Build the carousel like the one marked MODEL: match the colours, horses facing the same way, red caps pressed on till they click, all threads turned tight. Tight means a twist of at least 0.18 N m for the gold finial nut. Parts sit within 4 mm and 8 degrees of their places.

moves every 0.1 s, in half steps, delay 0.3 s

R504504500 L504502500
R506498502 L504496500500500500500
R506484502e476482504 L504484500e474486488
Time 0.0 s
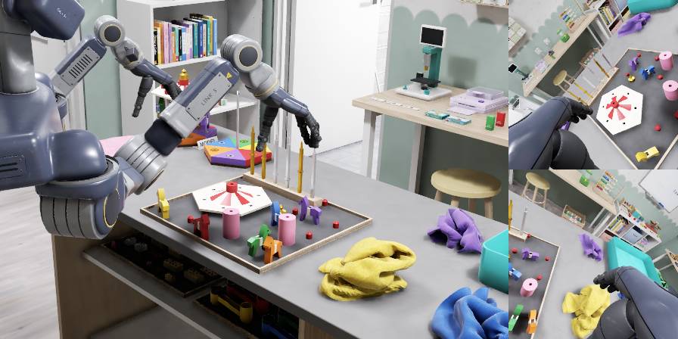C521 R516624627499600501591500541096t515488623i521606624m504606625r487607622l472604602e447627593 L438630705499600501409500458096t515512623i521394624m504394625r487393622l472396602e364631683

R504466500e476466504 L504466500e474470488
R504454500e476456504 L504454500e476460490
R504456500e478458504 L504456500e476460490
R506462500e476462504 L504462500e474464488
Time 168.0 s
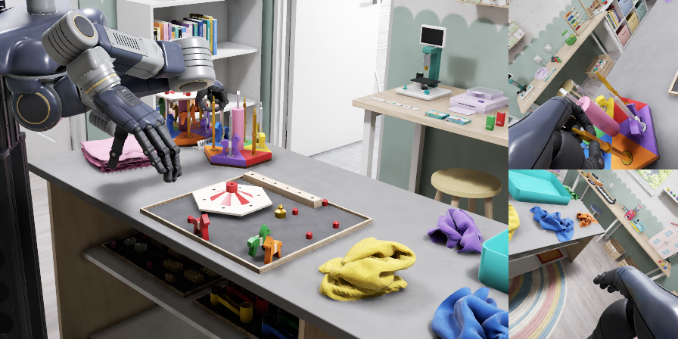C521 R453605537502600500593498463096t515488623i521606624m504606625r487607622l472604602e473579601 L468663816509600502403509477000t518464606i519445608m507456564r490458557l478459552e401652759

L502516500
L502512500
hold
hold
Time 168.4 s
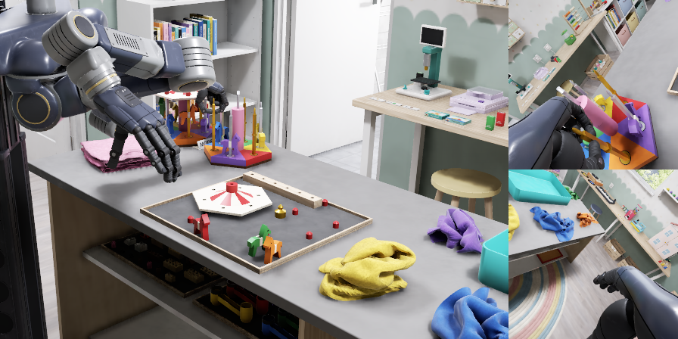C521 R453605537502600500593498463096t515488623i521606624m504606625r487607622l472604602e473579601 L468665815509600501403509477000t518464606i519445608m507456564r490458557l478459552e401653759

hold
L504494500
L504484500
L504486500
hold
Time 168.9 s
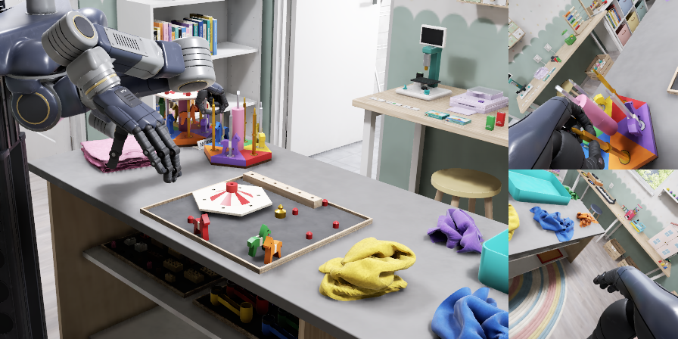C521 R453605537502600500593498463096t515488623i521606624m504606625r487607622l472604602e473579601 L468665815509600502403509477000t518464606i519445608m507456564r490458557l478459552e401653758

hold
hold
L504502504
L506504506
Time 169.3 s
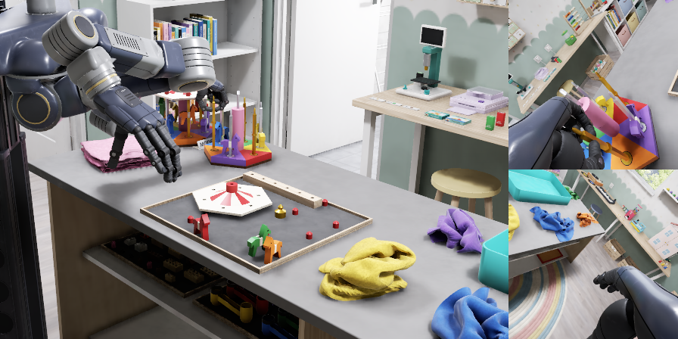C521 R453605537502600500593498463096t515488623i521606624m504606625r487607622l472604602e473579601 L468662815509600502403509477000t518464606i519445608m507456564r490458557l478459552e401652759

L506504504
L504502502
hold
hold
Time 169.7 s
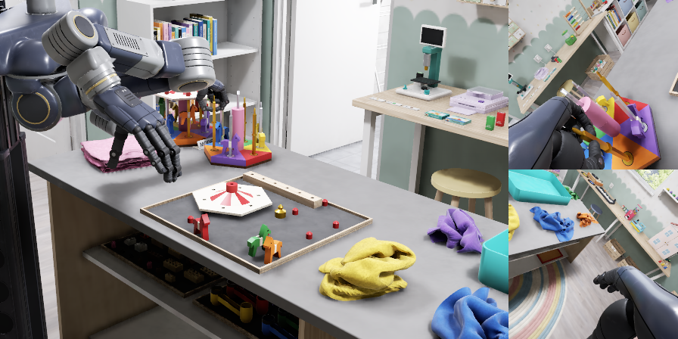C521 R453605537502600500593498463096t515488623i521606624m504606625r487607622l472604602e473579601 L469663816509600501403509477000t518464606i519445608m507456564r490458557l478459552e402652760

L500502496
L500504494
L500504496
hold
hold
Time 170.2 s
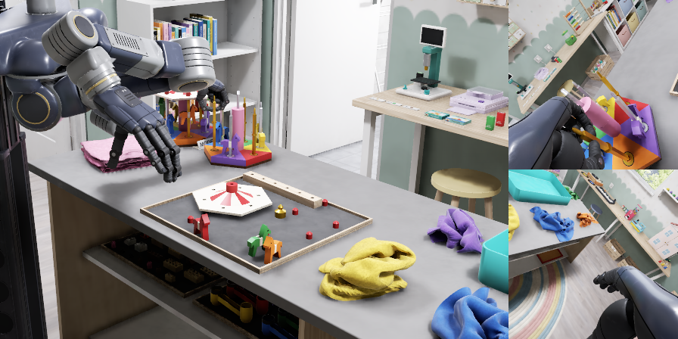C521 R453605537502600500593498463096t515488623i521606624m504606625r487607622l472604602e473579601 L469663816509600501403509477000t518464606i519445608m507456564r490458557l478459552e402652760

hold
L502506498
L502514498
L504516500
L504512500
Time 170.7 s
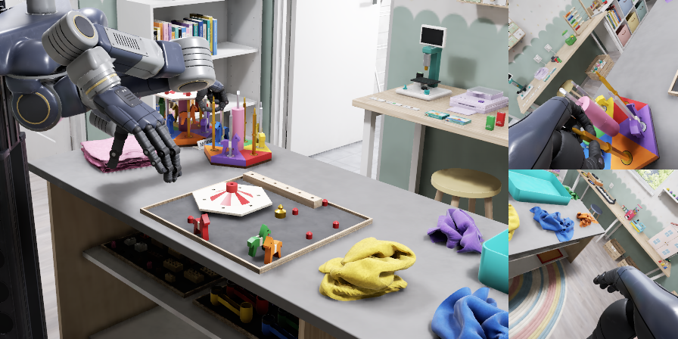C521 R453605537502600500593498463096t515488623i521606624m504606625r487607622l472604602e473579601 L468663815509600501403509477000t518464606i519445608m507456564r490458557l478459552e401652759

hold
hold
hold
L502494500
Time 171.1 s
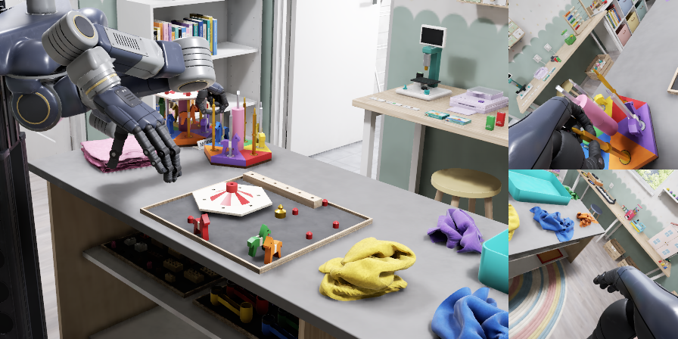C521 R453605537502600500593498463096t515488623i521606624m504606625r487607622l472604602e473579601 L468665815509600502403509477000t518464606i519445608m507456564r490458557l478459552e401653758

L502484500
L504486500
hold
L502500500
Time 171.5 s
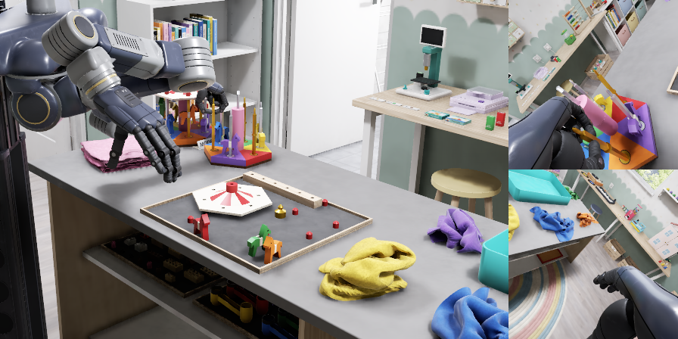C521 R453605537502600500593498463096t515488623i521606624m504606625r487607622l472604602e473579601 L468664815509600501403509477000t518464606i519445608m507456564r490458557l478459552e401653758

hold
hold
hold
L504506500
L504510500
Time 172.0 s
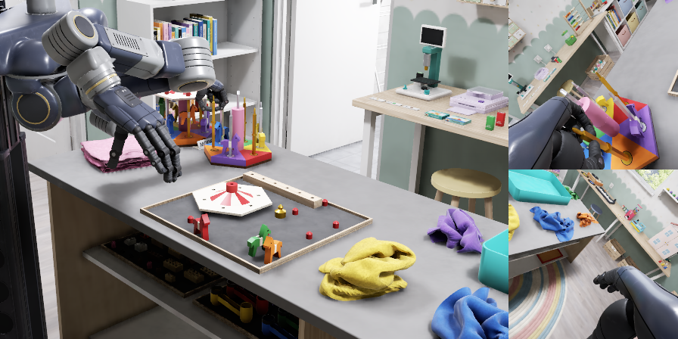C521 R453605537502600500593498463096t515488623i521606624m504606625r487607622l472604602e473579601 L468662815509600502403509477000t518464606i519445608m507456564r490458557l478459552e401652759

L504516498
L504518498
L502512500
L502506500
hold
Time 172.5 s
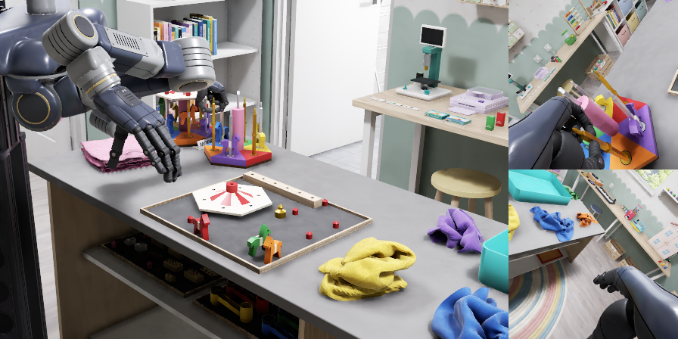C521 R453605537502600500593498463096t515488623i521606624m504606625r487607622l472604602e473579601 L468664815509600501403509477000t518464606i519445608m507456564r490458557l478459552e401653759

hold
L504494500
L504484500
L504486500
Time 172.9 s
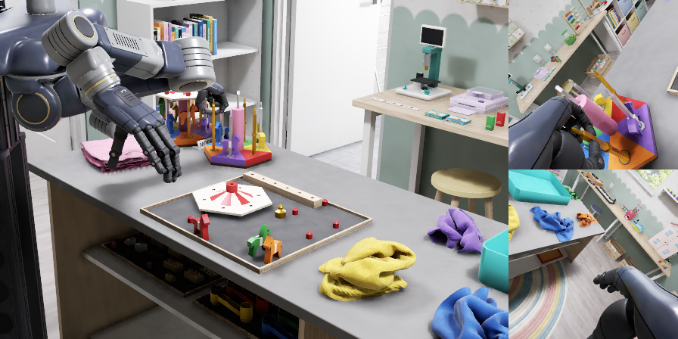C521 R453605537502600500593498463096t515488623i521606624m504606625r487607622l472604602e473579601 L468665815509600502403509477000t518464606i519445608m507456564r490458557l478459552e401653758

L502496500
hold
hold
L504502504
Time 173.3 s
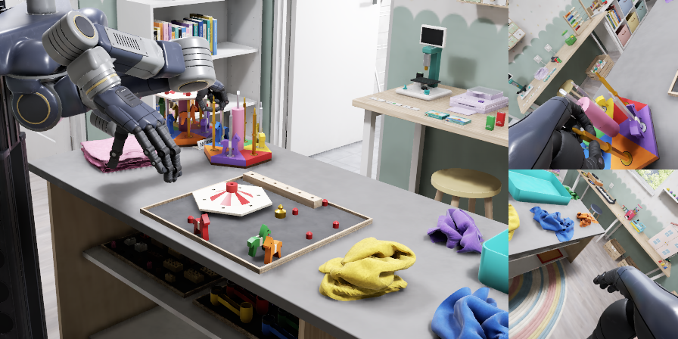C521 R453605537502600500593498463096t515488623i521606624m504606625r487607622l472604602e473579601 L468662815509600502403509477000t518464606i519445608m507456564r490458557l478459552e402652759

L506504506
L506502504
L504502502
hold
hold
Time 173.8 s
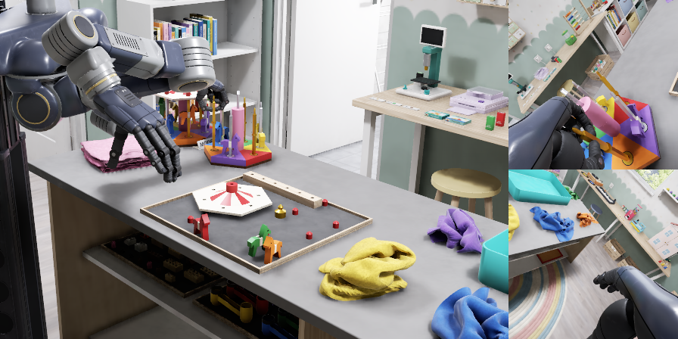C521 R453605537502600500593498463096t515488623i521606624m504606625r487607622l472604602e473579601 L469663816509600501403509477000t518464606i519445608m507456564r490458557l478459552e402652760

L504506500
L504510500
L504514500
L504516500
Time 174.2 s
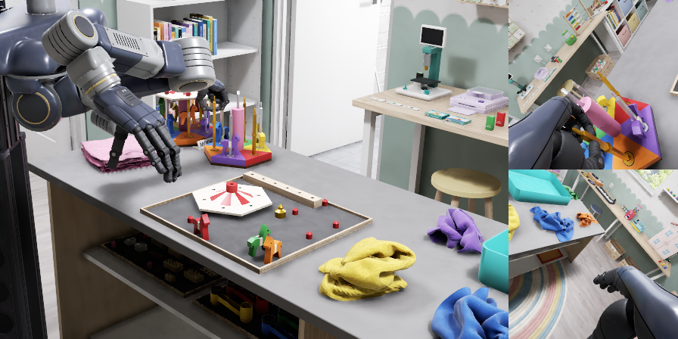C521 R453605537502600500593498463096t515488623i521606624m504606625r487607622l472604602e473579601 L469663816509600502403509477000t518464606i519445608m507456564r490458557l478459552e402652760

L504512500
hold
hold
L502512500
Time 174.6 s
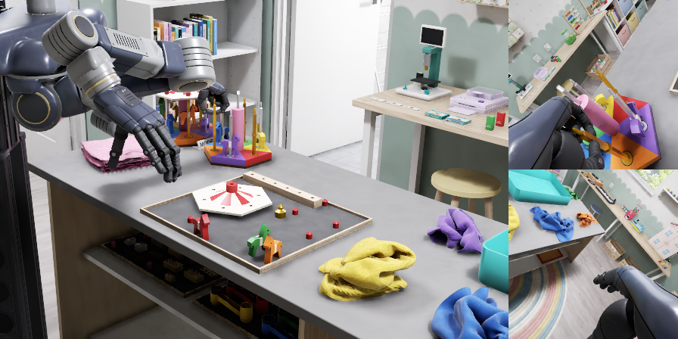C521 R453605537502600500593498463096t515488623i521606624m504606625r487607622l472604602e473579601 L469665816509600501403509477000t518464606i519445608m507456564r490458557l478459552e402653759

L502520500
L502522500
L502518500
hold
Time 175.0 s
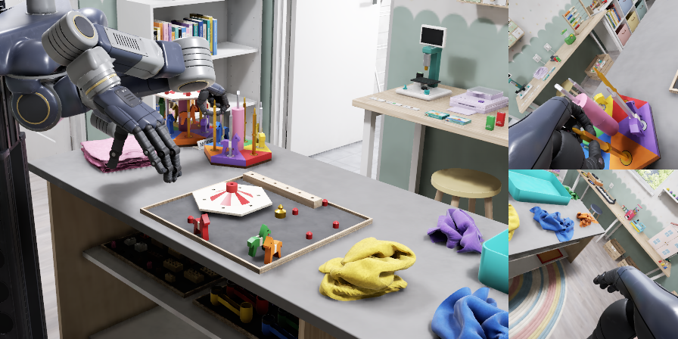C521 R453605537502600500593498463096t515488623i521606624m504606625r487607622l472604602e473579601 L469667816509600501403509477000t518464606i519445608m507456564r490458557l478459552e402653758

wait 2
Lt500498499i500502499
Lt500500499i500501500
Lt500502500i500498500
Lt500503500i500497500
Lt500504501i500496499
Lt500504500i499495500
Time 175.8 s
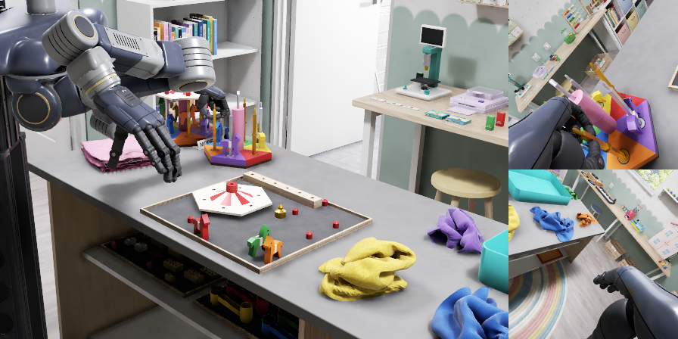C521 R453605537502600500593498463096t515488623i521606624m504606625r487607622l472604602e473579601 L469669816509600501403509477000t518465606i519445608m507456564r490458557l478459552e402654757

Lt500501500i499495500m500501505r500500502l500500503
L504500500t500501500i499495500m500501507r500503504l500501503
L504484500t500501500m500501507r500502506
L502464500i500498500m499500505l501502503
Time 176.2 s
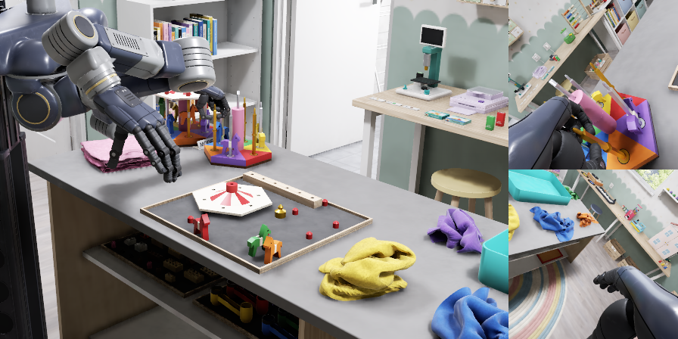C521 R453605537502600500593498463096t515488623i521606624m504606625r487607622l472604602e473579601 L469669816509600501403509477005t518469606i519441608m507456564r490458557l478459552e402654757

L502442498i500499500m499499503r500500504l501501503
L504426498l501501503e482472530
L504422500m500500501r500500502
L502424500m500500501l500500502
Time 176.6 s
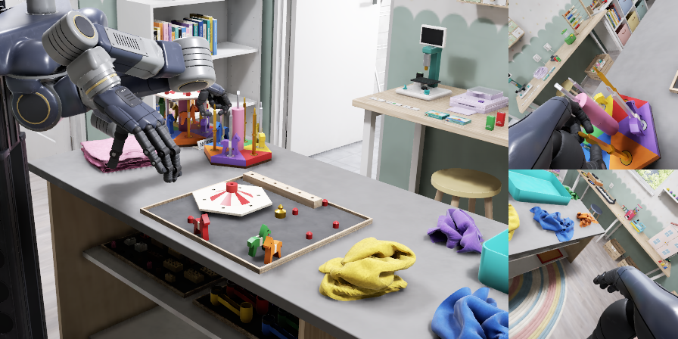C521 R453605537502600500593498463096t515488623i521606624m504606625r487607622l472604602e473579601 L469665817509600502403509477009t518470606i518436608m507457572r490460563l478460555e402653759

L504438498r500500501
L504456500
L504476500
hold
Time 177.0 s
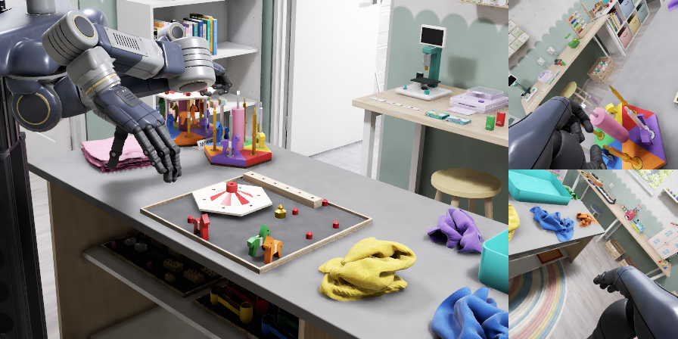C521 R453605537502600500593498463096t515488623i521606624m504606625r487607622l472604602e473579601 L469648816509600502403509477009t518471606i518435608m506457574r490460565l479461558e403645766

hold
L502502500
hold
hold
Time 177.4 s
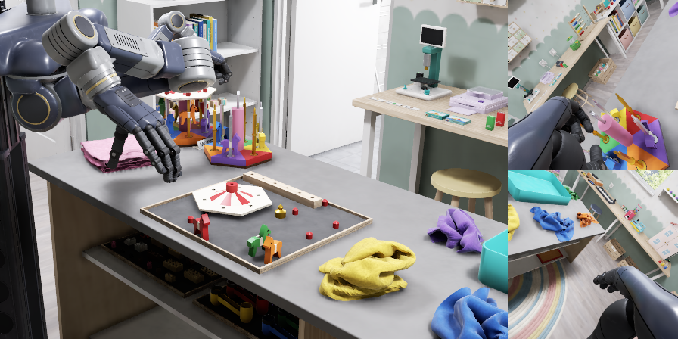C521 R453605537502600500593498463096t515488623i521606624m504606625r487607622l472604602e473579601 L469641816509600502403509477009t518471606i518435608m506457574r490460566l479461559e404642769

Lt500501501i500499501m500500501
Lt500506508i499492510m500499510
Lt500520517i500478517m499488533
Lt501533516i503466514m498466546
Lt499533509i504468505m500445539
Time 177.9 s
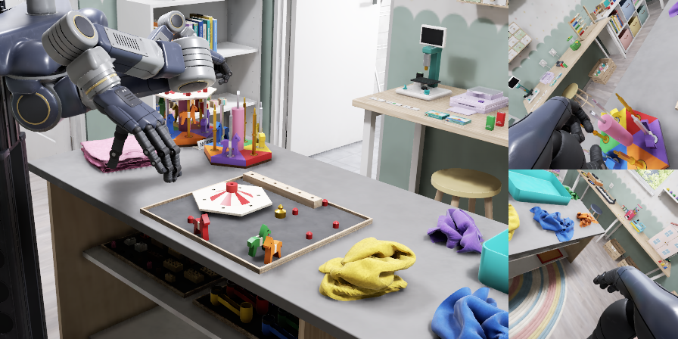C521 R453605537502600500593498463096t515488623i521606624m504606625r487607622l472604602e473579601 L469641816509600501403509477010t518471606i518435608m506457574r490460566l479461559e404642769

Lt498523501i505484500m501452520
Lt497511499i504492499m502468504
Lm501486500
hold
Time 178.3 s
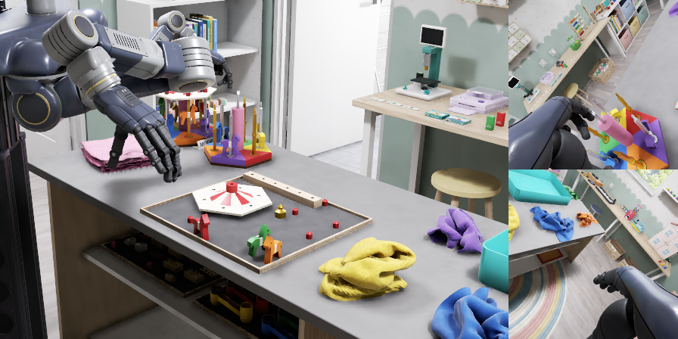C521 R453605537502600500593498463096t515488623i521606624m504606625r487607622l472604602e473579601 L469641816509600501403509477072t518501624i519402625m504427621r490460566l479461559e404642769

Lm500497500
Le502510492
Le528520482
Le540520480
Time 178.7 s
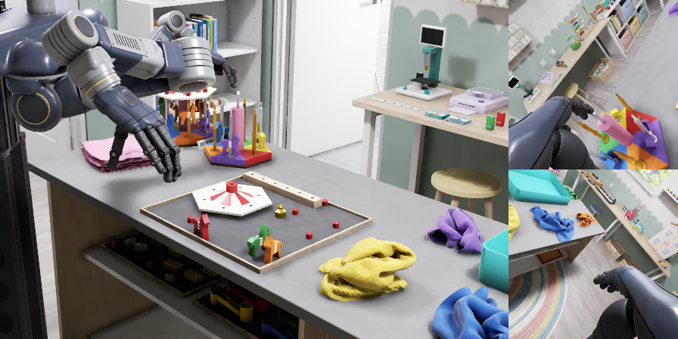C521 R453605537502600500593498463096t515488623i521606624m504606625r487607622l472604602e473579601 L469641816509600501403509477096t516512623i523394624m506395626r490460566l479461559e404642769

L504502500500500500500e542516480
Le542510482
Le544506482
Le544502484
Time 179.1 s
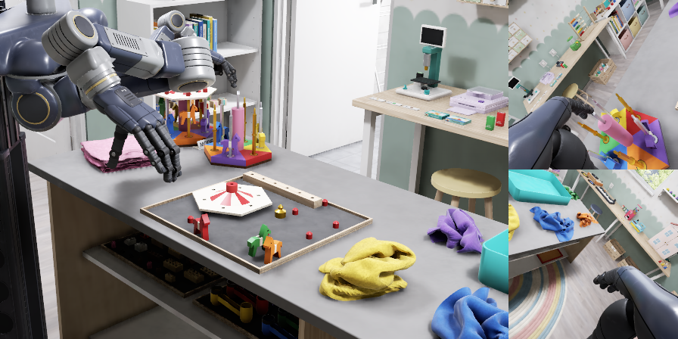C521 R453605537502600500593498463096t515488623i521606624m504606625r487607622l472604602e473579601 L469641816509600501403509477096t515512623i523394624m506394625r490460566l479461559e412645766

Le544496486
Le546490487
Le546486487
Le544482488
